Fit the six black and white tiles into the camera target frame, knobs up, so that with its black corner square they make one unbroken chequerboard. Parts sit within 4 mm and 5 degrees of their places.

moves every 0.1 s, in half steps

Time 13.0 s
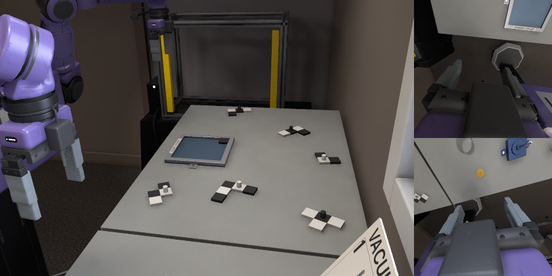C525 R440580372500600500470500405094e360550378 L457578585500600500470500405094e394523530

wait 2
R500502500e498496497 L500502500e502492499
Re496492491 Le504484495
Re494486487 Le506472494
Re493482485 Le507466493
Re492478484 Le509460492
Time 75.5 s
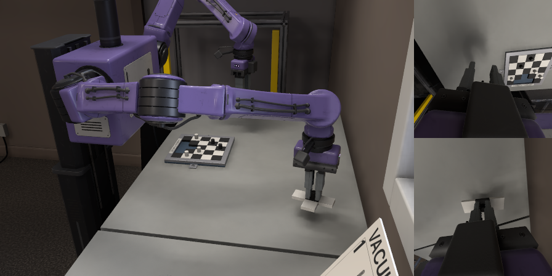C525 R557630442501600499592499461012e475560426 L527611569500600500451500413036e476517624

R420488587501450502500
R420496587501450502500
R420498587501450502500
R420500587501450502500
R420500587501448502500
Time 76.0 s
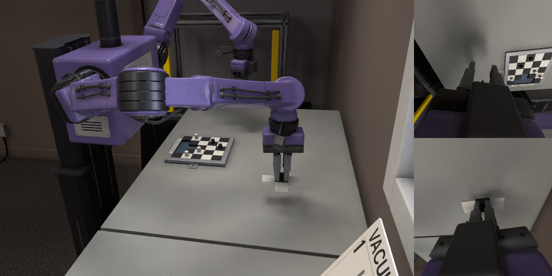C525 R540628460501600500600499495012e468555420 L527611569500600500451500413036e476517624

R421500588501448502500
R421500588500450500500
R421500588500450500500
R420500587500450500500
R422500586501450502500
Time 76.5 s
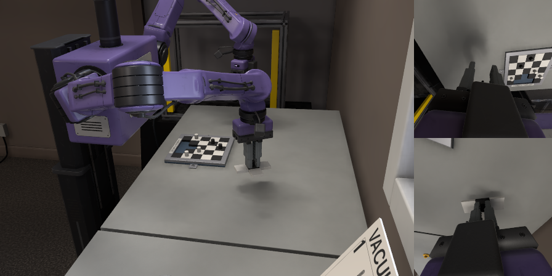C525 R524628478501600500595499531012e467553420 L527611569500600500451500413036e476517623

R422500586501450502500
R422500586501450502500
R420500587500450500500
R420500587500450500500
R420500587500450500500
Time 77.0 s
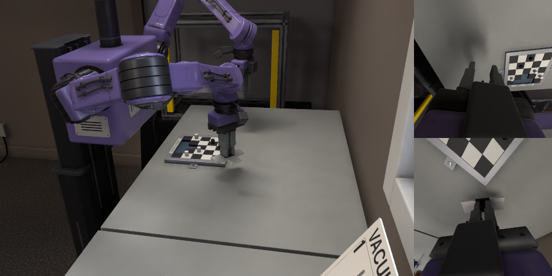C525 R508628496501600500578500563012e470550424 L527611569500600500451500413036e476517623

R422500586501450502500
R422500586501450502500
R422500586501450502500
R422500586500450500500
R422500586500450500500
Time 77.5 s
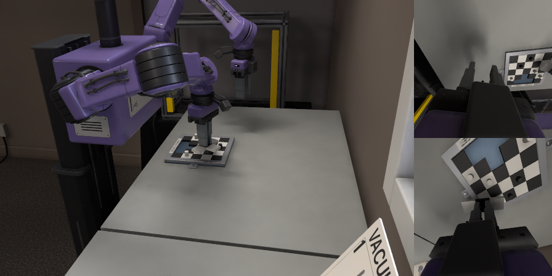C525 R491629514500600500551500586012e477548435 L527611569500600500451500413036e476517623

R423504583501452502500
R426508581501454502500
R434520571501460502500
R445530559500466500500
R462540541500476500500
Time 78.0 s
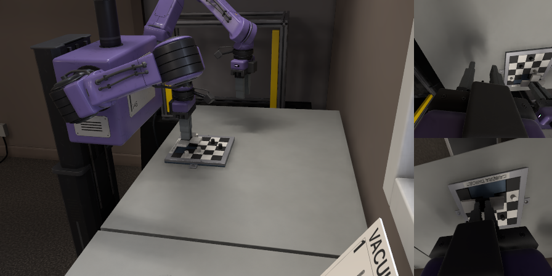C525 R478630529500600499523501597012e484549451 L527611569500600500451500413036e476517623

R477540524502484499500
R489530512
hold
hold
hold
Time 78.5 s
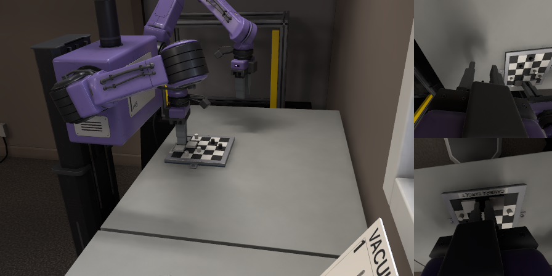C525 R474637533500600500514500599012e486552456 L527611569500600500451500413036e476517623

hold
R498500501
R499502503
R498504504
R499506503
R500508500
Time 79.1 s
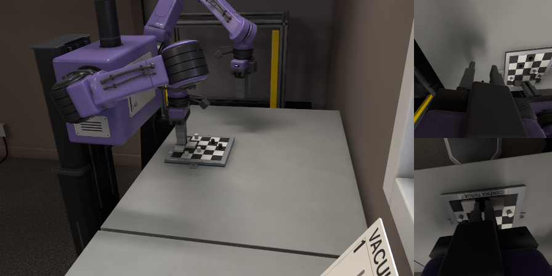C525 R473637534500600500514500599012e486552456 L527611569500600500451500413036e476517624

R500510500
R500512500
R500514500
hold
hold
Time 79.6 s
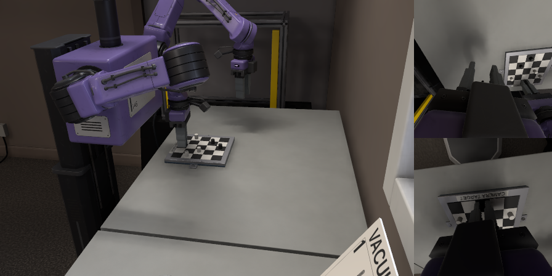C525 R473640534500600500514500599012e487553457 L527611569500600500451500413036e476517624

hold
R499502498500500500510
R499502498500500500508
hold
R500500500
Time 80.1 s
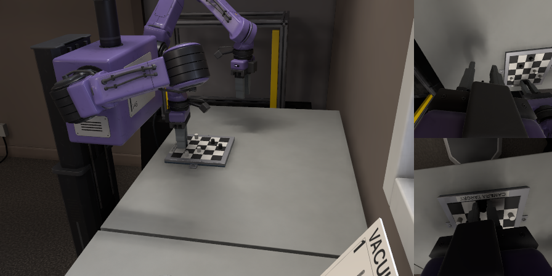C525 R473640534500600500514500599020e487553457 L527611569500600500451500413036e476517623

R500496500
R500476500
R500450500500500500540
R499418498
R498396497
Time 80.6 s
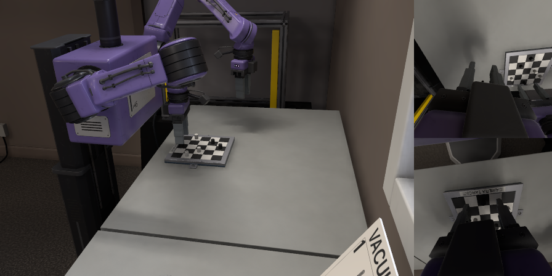C525 R473634534501600500514500599060e485550455 L527611569500600500451500413036e476517624

R498382494
R497380488
R493394478
R490414466
R488448455
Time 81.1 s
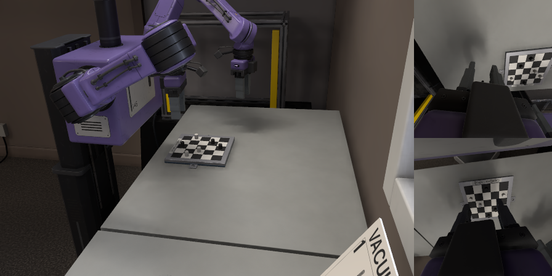C525 R472610530501600500514499599060e479541448 L527611569500600500451500413036e476517624

R488474451
R491492463
hold
hold
hold
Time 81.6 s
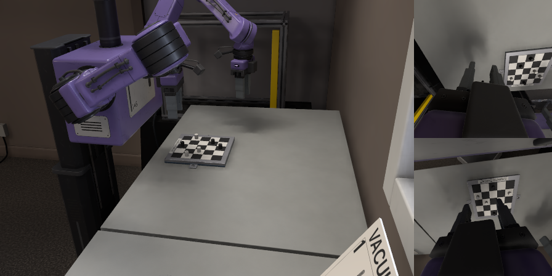C525 R471608524501600500514500599060e476540441 L527611569500600500451500413036e476517624

hold
hold
hold
hold
hold
